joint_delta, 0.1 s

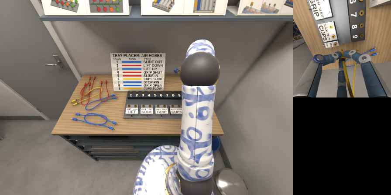R joints -10 32 -31 85 18 68 16, 553 -104 198, 0 0 -100, 76 -65 -1, 8, tips 0 -9 146, 11 6 147, -13 7 147. Torso joints 592. Base. Head 0 50. Camera 17 151 732, 64 0 -77, 0 -100 0

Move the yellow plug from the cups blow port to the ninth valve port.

R521584518421529499522492t500509495i485492491m517491490 B500500500
